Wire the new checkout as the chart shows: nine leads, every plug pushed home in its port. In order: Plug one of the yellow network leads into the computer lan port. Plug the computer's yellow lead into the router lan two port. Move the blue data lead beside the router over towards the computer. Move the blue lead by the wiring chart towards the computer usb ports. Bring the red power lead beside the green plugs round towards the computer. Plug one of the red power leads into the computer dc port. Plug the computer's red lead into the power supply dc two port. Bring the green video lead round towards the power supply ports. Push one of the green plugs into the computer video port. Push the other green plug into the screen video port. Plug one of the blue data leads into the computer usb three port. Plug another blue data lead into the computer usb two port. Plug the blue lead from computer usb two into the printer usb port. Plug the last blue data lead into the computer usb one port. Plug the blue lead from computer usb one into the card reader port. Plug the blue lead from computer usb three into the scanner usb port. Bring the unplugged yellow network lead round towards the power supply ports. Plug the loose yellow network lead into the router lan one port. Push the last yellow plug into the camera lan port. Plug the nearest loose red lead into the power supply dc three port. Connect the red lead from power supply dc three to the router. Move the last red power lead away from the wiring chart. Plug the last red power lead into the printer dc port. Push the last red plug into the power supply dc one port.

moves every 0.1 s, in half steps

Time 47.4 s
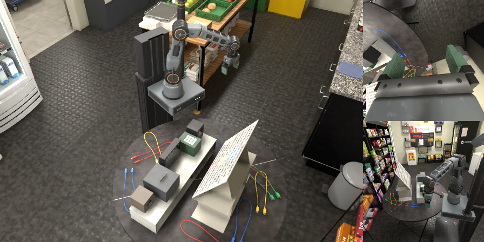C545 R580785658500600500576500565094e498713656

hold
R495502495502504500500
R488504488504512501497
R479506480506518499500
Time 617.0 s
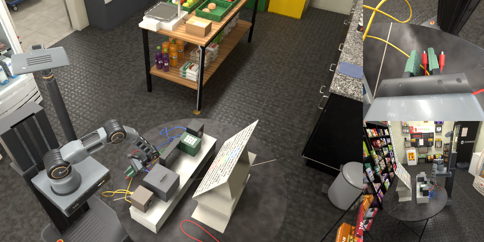C545 R423870508428555457449500586022e418771507

R500514500500500500497
R500512500
R500510500
hold
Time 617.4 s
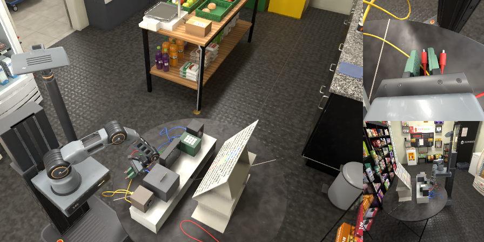C545 R423872508428555457449500586021e418774507

R500502502500500500500
hold
hold
hold
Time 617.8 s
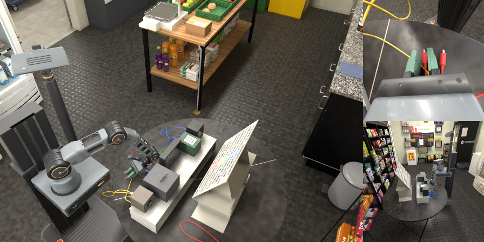C545 R423872508428555457449500586019e418774507

hold
R498502500500500500481
hold
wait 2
R500502502502500500500
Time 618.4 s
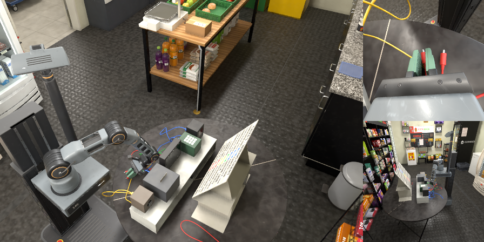C545 R423872508428555457449501586012e418774507

hold
hold
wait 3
R500484502
R500466502
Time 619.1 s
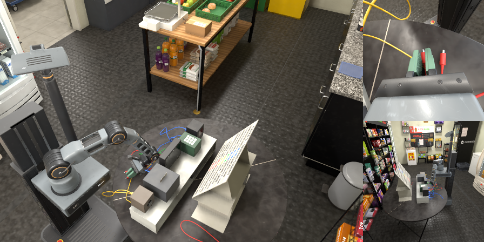C545 R423871509428555457449500586012e418773507

R502452498500494500500
R505450495500486498500
R511468496499478496500
R513488494499470496500
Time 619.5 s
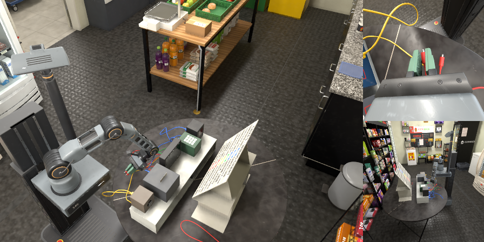C545 R424862508434556450440501580012e415765508

R513498494499466496500
R513500494499466496500
R515500494499468494500
R517500497501468494500
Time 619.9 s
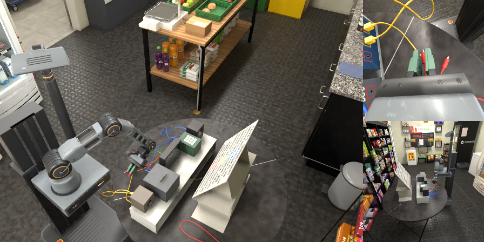C545 R427862507451558435422504563012e412763512

R517498497501466494500
R515498494499466494500
R515498494499466494500
R517498497499466494500
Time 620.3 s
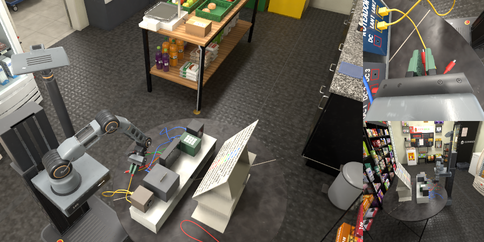C545 R431861505472559425409508540012e408761515

R517500497501468496500
R515500496501468496500
R514500498499466496500
R514498500499466496500
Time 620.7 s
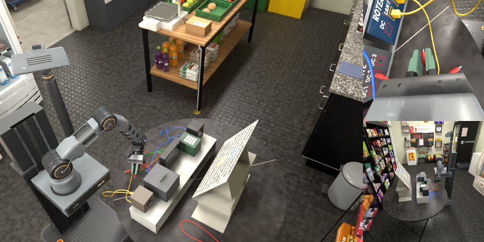C545 R435861505494560420402511516012e405758517

R512498500499468496500
R512500500499466496500
R514500500499466496500
R514500500499468496500
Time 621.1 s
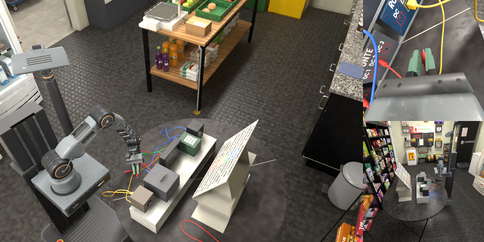C545 R438861505517559421402514490012e402756518

R512500502499468496500
R512500502499466496500
R514500502501466496500
R514500502501468496500
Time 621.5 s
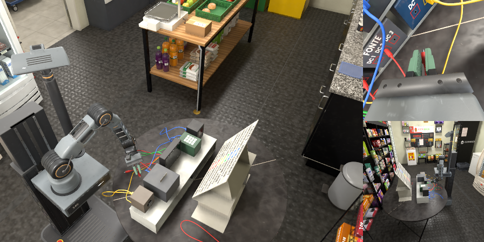C545 R441861505538558428408517465012e400754519

R512500502499466496500
R512500502499466496500
R514498502499466496500
R514498502499468496500
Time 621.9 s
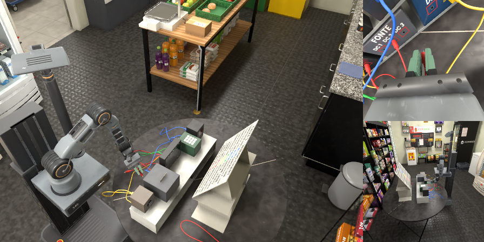C545 R444861506557555440421519442012e399752519

R512498504499468496500
R511500506499466496500
R512500504499466496500
R516500499499468496500
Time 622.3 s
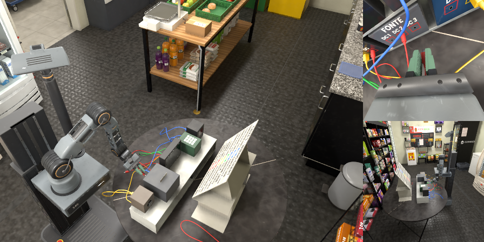C545 R446861507572553456438520424012e399751518

R534500487499476496500
R549504475500486498500
R549504473500494500500
R540502476
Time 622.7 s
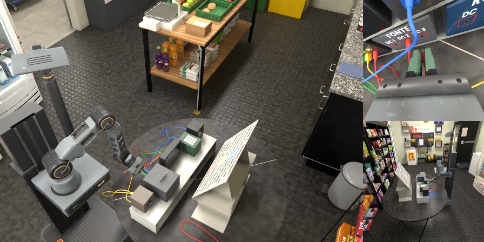C545 R455862502578551465449521417012e406752512

R529500482
R520500487500500498500
hold
R502500498
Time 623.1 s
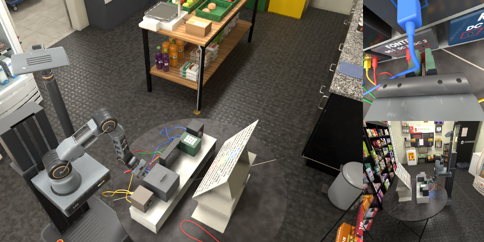C545 R460862499579551465449521417012e408753508

hold
hold
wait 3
R502500498500498502500
R505500497
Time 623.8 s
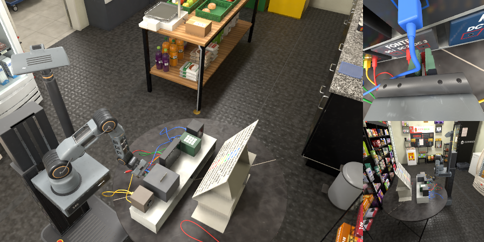C545 R460862499579551465449521416012e408753508

R503498494502500502500
R503498496502500502500
R505498497
R505500497
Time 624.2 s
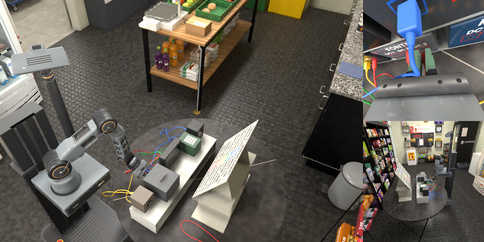C545 R461862498578552466449521416012e409752507

R505500497
R505500495
R507500495
R507500495
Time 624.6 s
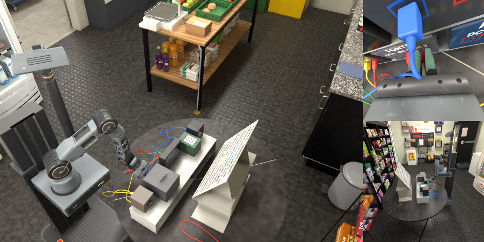C545 R462862498578553466449521416012e409752506

R507500495498500498500
R509500493
R511500494
R513500492
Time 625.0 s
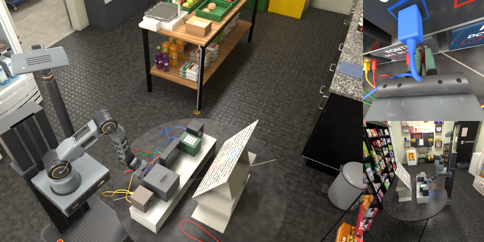C545 R463862497578552466450520416012e410753506

R513500492
R513500494
R509500493
R509500495
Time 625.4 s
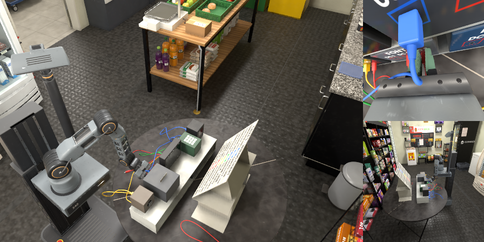C545 R463862497578552466450520416012e410753505

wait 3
R507500495
R505500497
R502500498
R500500500
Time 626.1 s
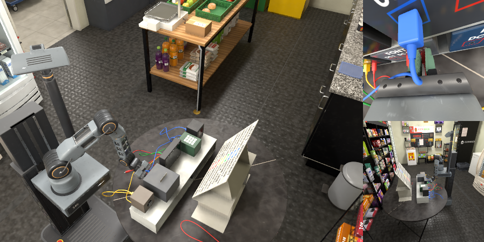C545 R463862497578552466450521416012e410753505

R498500500
R498500502
R496500501
R493500503
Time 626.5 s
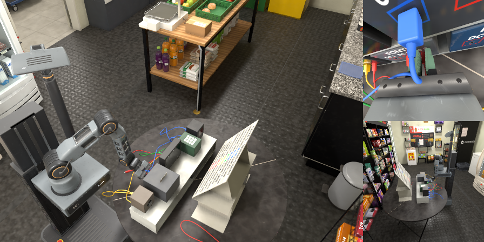C545 R463862497579551465450521416012e410753506

R493500503500500500500
hold
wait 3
R496500501502500502514
R496500501502500502510
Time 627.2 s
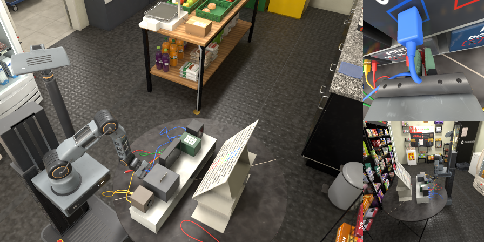C545 R463862497579551465449521416012e410753506

hold
hold
hold
hold
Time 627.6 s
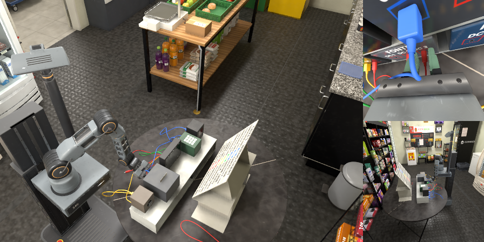C545 R463862497578552466449521416022e410753506

hold
hold
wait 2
R487492508
R469482517500500502504
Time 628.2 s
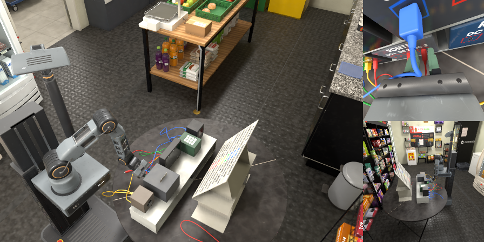C545 R461861499578552465449521416022e409752507

R451476525498506502500
R441476525495514503500
R446482524493522505500
R450490518491530507500
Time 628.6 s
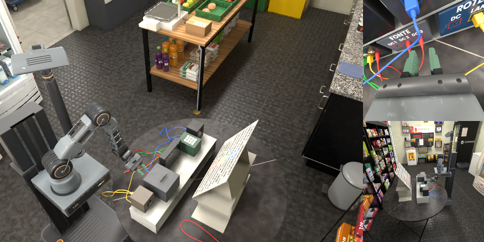C545 R449856504572552454439516423026e400747513

R464498512495534505500
R474504508499534504500
R479506507499534504500
R481506507502532502503
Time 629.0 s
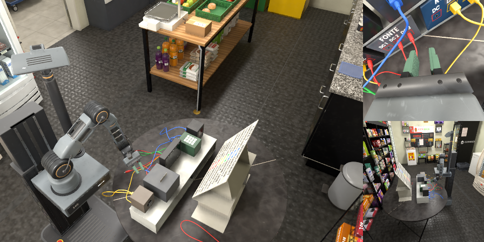C545 R443857506556554437420513441026e397749518

R481506505502532502500
R481506505501534504500
R481506507502534502496
R478506509500532502500
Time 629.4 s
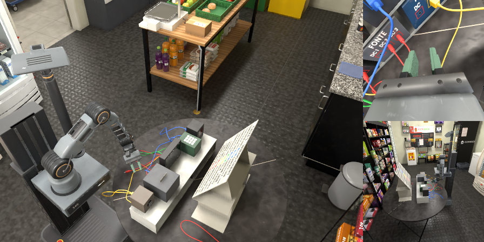C545 R438858508537555425408512463029e397752520

R478506509499532504500
R478506509501534504506
R479504507502534502500
R481504507502532502500
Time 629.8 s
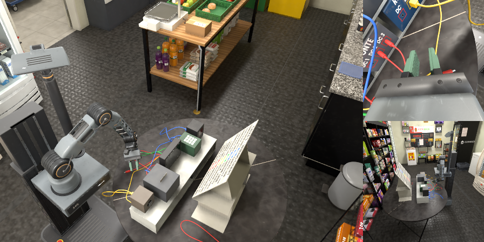C545 R433859510515557419401510488025e399755521

R480504509502532502500
R478506509502534502500
R480506509501534504500
R482504509499532504500
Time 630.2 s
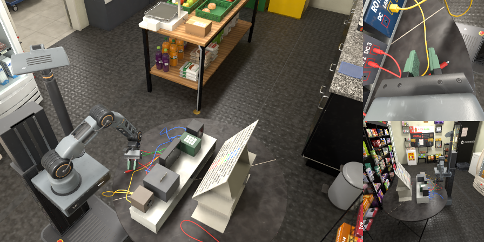C545 R429860512493557418401507514025e401759521

R485502508500532502500
R485502508502534502500
R487502506501534504500
R487500508501532504500
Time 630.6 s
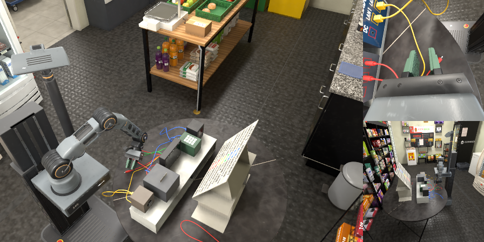C545 R426861514472557423408505538025e404762520

R487500508500532502500
R487500506499534504500
R489500506501534504500
R489500508502532502500
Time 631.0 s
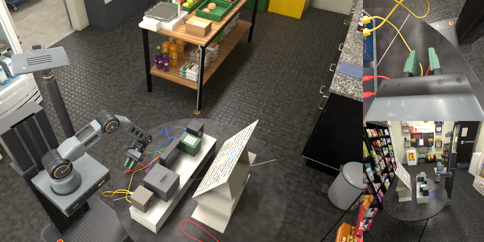C545 R423861516452557433420503560025e408764517

R489500508500532502500
R489502506499532504500
R491502507501532504500
R491500509502530502500
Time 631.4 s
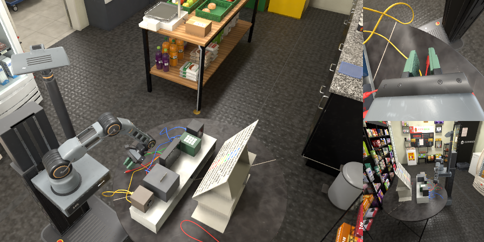C545 R421861517435555447437501578025e411766514

R492500509502526502500
R493500507500520502500
R495500503500516502500
R496498501500512502500
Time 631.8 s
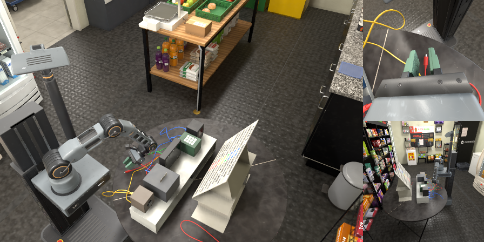C545 R419861519428554458450500586025e413766512

hold
R500500500
hold
R500500500
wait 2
R500508500500502500500
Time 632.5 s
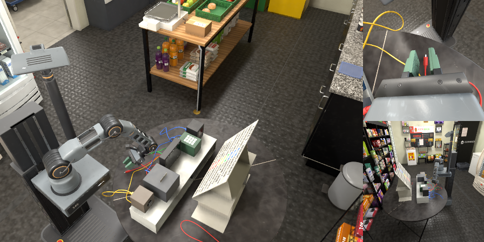C545 R419861519427554458451500587025e413766511

R502516498500504500500
R502522498502504500500
R500522498502504498503
R500522498
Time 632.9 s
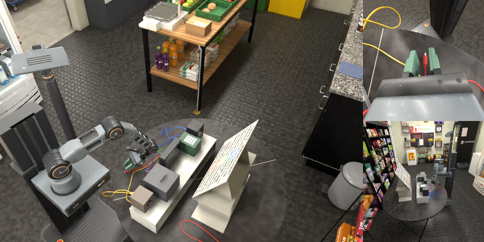C545 R420865519426555461453500588025e415769511

R502522500500502500500
R500522502
R498520500500502500495
R500516500
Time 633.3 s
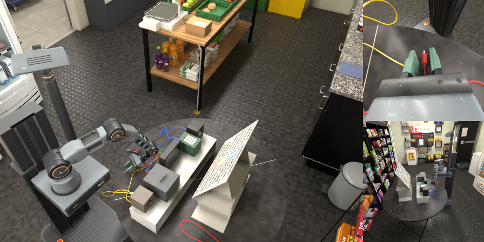C545 R419870519425555462455500589028e416773511

R502512500500500500493
R500510498
R500508498
hold
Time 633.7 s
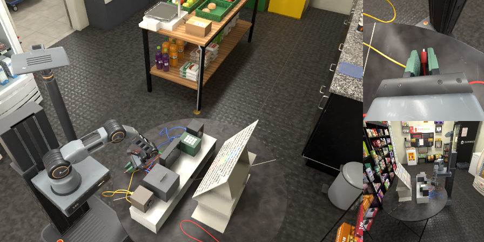C545 R420872519425554462455500589021e416776511

R500502500
hold
hold
R500500500500500500479
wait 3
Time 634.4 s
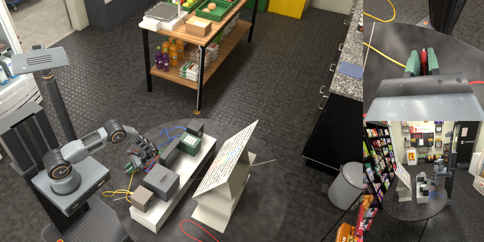C545 R420873519425554462455500589021e416776511

hold
hold
hold
hold
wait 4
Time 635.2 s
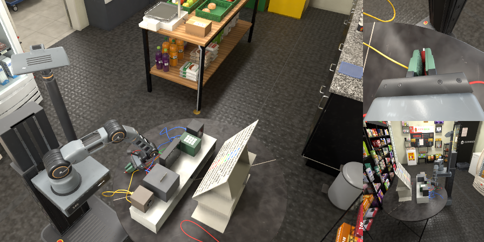C545 R420873519425554462455500589012e416776511

R500482500
R502464500500498500500
R501452496500494500500
R500450490500488502500
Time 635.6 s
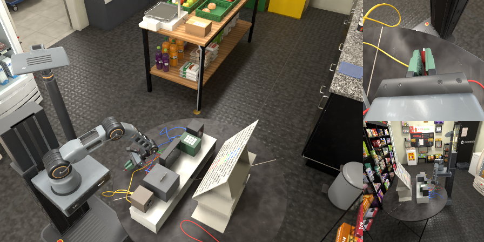C545 R420865518427555460452500588012e415770511

R502466486500480502500
R505486483502472502500
R507498481501468504500
R509500479499466504500
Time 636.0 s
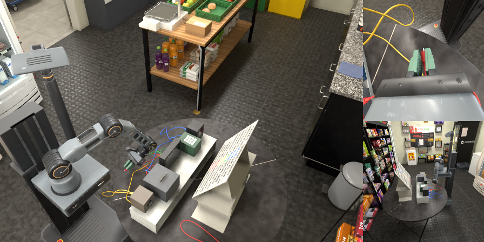C545 R421862514435553445434497575012e413766512

R507500479499466504500
R507500481501468504500
R509500481502468502500
R509498481502468502500
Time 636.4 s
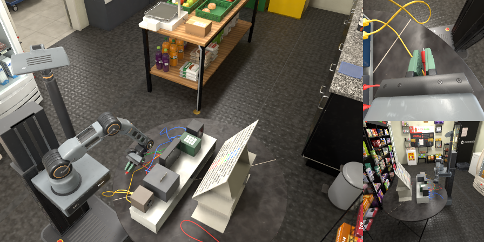C545 R423862510450552431417495556012e410766515

R509498483501468504500
R509498481501468504500
R509498481499466504500
R509498483500466502500
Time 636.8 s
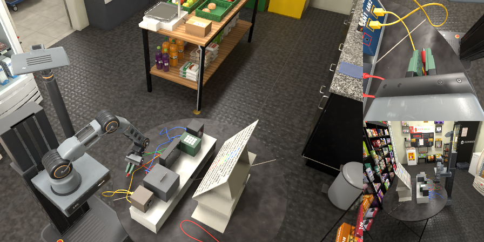C545 R425861505467551421406492534012e408763517

R511498484500468502500
R513500484499468504500
R511500484499468504500
R509498483499468504500
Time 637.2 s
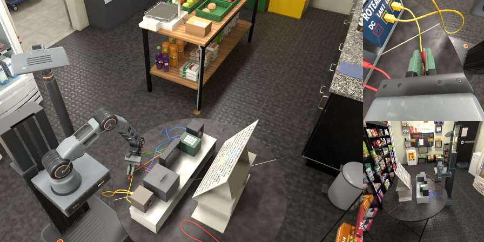C545 R427861502486551415401489510012e405761518

R510498485499468504500
R510500485499468504500
R510500485499468504500
R510498485497468504500
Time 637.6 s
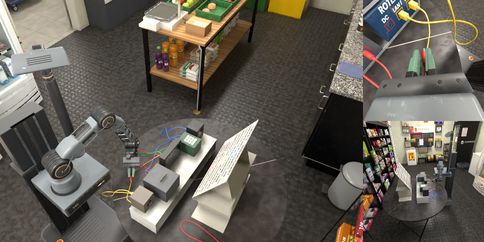C545 R430861498506550414402486485012e403758519

R512500488497468504500
R512502488499466504500
R510500487499468504500
R508500487499468504500
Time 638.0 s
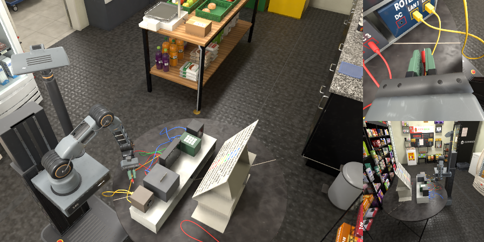C545 R432861496526549417409483461012e401756519

R508500487499468504500
R510498487499468504500
R510498487500468502500
R510498487498468502500
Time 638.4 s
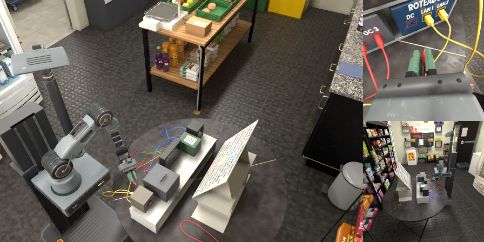C545 R434861493545550426422480440012e400753518

R508500487497468504500
R508500487499468504500
R510500487499468504500
R514500486499468504500
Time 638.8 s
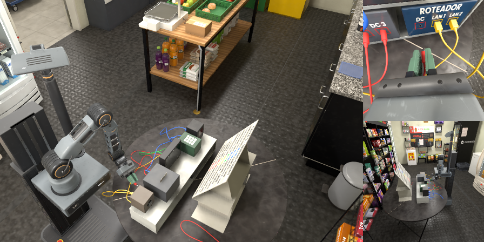C545 R437861490560551438440477423012e401751516

R526502476500476502500
R536502465500486502500
R536502465498494500500
R529502472
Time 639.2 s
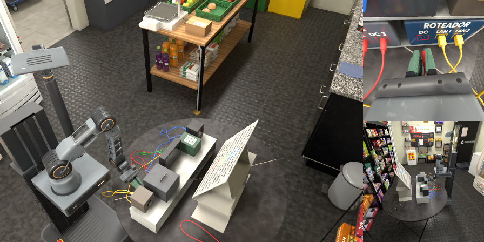C545 R444862483565551444448476418012e407751509

R524502480
R521502483
R511500492
hold
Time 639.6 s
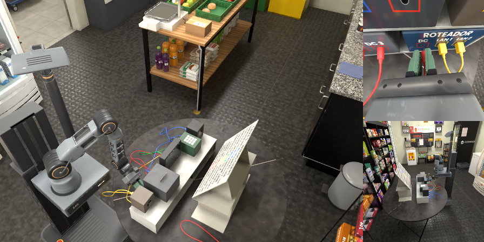C545 R447862480565551444448476418012e410752505

hold
R500500500
hold
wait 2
R502500498502496502500
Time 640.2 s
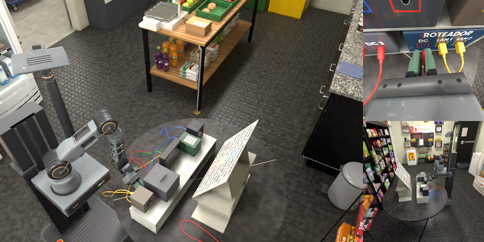C545 R447862480566551444448476418012e410752505

R505500497501494504500
R505500497501494504500
R507502497503496505500
R507502497502496502500
